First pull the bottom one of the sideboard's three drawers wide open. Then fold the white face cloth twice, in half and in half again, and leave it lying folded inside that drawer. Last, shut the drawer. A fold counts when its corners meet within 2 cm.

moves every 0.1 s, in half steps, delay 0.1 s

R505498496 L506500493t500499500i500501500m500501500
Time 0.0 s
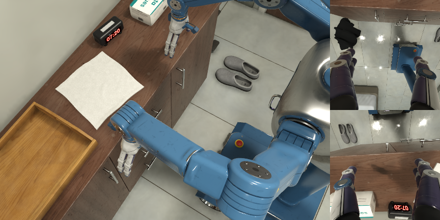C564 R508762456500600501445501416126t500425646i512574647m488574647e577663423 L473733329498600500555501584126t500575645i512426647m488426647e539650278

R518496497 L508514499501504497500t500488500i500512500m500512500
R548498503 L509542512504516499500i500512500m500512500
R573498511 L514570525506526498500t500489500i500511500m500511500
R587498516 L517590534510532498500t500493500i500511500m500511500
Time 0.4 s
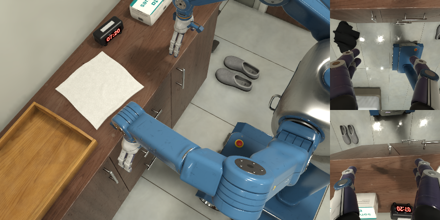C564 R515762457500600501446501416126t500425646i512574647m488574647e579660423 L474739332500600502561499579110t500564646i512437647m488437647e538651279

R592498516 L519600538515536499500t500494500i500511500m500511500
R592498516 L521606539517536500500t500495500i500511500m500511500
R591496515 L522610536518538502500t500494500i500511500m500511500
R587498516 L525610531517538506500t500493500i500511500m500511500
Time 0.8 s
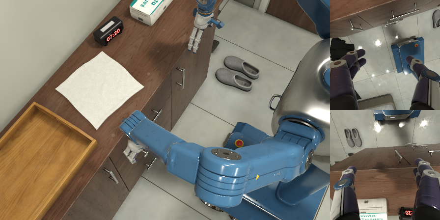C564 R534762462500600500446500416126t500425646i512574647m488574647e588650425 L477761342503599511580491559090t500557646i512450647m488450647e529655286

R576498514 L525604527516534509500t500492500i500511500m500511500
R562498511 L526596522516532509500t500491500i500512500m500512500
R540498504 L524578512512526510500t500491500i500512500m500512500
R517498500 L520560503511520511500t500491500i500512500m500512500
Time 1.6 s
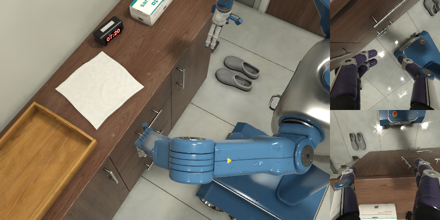C564 R549762465500600500446501416126t500425646i512574647m488574647e599643431 L482791352499597526596493527043t500535646i512475647m488475647e515667299

Lt500498500i500503500m500503500
Lt500491498i500509498m500509498
Lt500496499i500503499m500503499
L512494487t500487497i500507498m500507498
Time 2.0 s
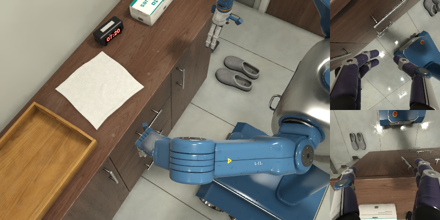C564 R549762465500600500446501416126t500425646i512574647m488574647e599643431 L482791352499597526596493527028t500526645i512481646m488481646e515667299

R505496496 Lt500500501i500495501m500495501
L512494487
hold
L510494486i500498501m500498501
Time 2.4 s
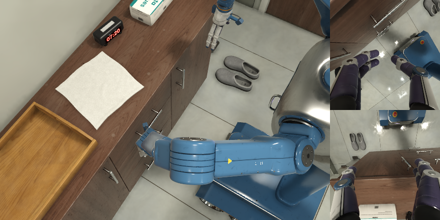C564 R550761465500600500446501416126t500425646i512574647m488574647e599643431 L482791352499597526596493527029t500524645i512478646m488478646e515666298

hold
L510496486
L510508486499502503500
L510530486499508509500
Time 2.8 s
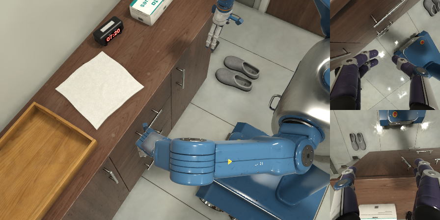C564 R550761465500600500446501416126t500425646i512574647m488574647e599643431 L482791351499597526596494527030t500524645i512477647m488477647e515667298

L513558489500518517500
L525574493504526522500
L541580501511530524500
L548576514514528525500
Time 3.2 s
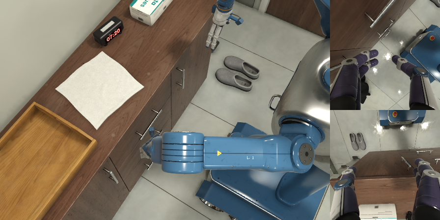C564 R550761465500600500446501416126t500425646i512574647m488574647e600643431 L483805353492595529599504512030t500524645i512477647m488477647e510673305

L553562516514524520500
L549534511511516511500
L531510503508508503500
L518500497
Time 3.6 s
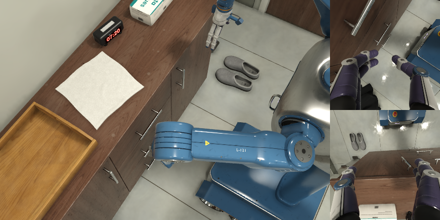C564 R550761465500600500446501416126t500425646i512574647m488574647e600643431 L489818358487592538599515498030t500524645i512477647m488477647e506684315

hold
hold
L513522501503508514500
L517554511504516528500
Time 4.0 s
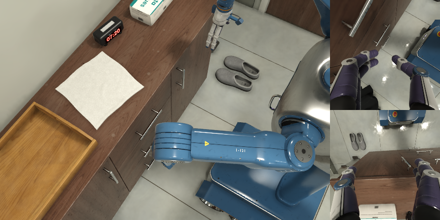C564 R550761465500600500446501416126t500425646i512574647m488574647e600643431 L490818358486591539599516497030t500524645i512477647m488477647e505685315

L520580518504524539500
L517592523506528545500
L514598531506532549500
L508598538505530552500
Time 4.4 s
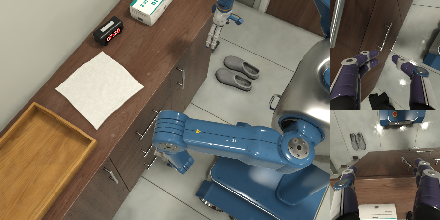C564 R550761465500600500446501416126t500425646i512574647m488574647e600643431 L492836362469583546588544480030t500524645i512477647m488477647e504703330

L501590542504526550500
L497576542502520544500
L495560538499516537500
L496546529500512528500
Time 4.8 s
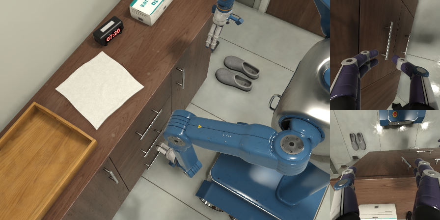C564 R550761465500600500446501416126t500425646i512574647m488574647e600643431 L490856373451568555561572466030t500524645i512477647m488477647e514736346

L498522516500506517500
L502506506
hold
hold
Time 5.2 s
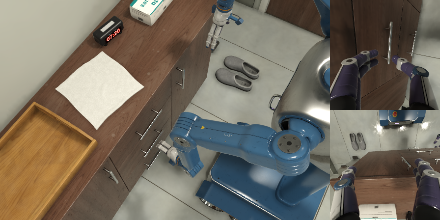C564 R550761465500600500446501416126t500425646i512574647m488574647e600643431 L490859375447564556554576464030t500524645i512477647m488477647e517741347

R504500499 L502500499
R504506499e476532522 L502506499e504516500
R501516497e477542519 L502516499e504526500
R501524497e477552517 L504526499e504536500
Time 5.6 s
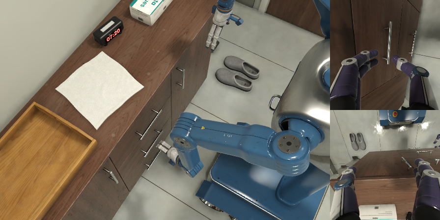C564 R550763465500600500446501416126t500425646i512574647m488574647e600643431 L490860375447564556555576464030t500524645i512477647m488477647e517741347

R501534497e477560519 L502534499e504544500
R501540497e476566520 L502540499e504550500
R503550497e472572521 L502548499e508558499
R503548497e472570523 L502548499e508558499
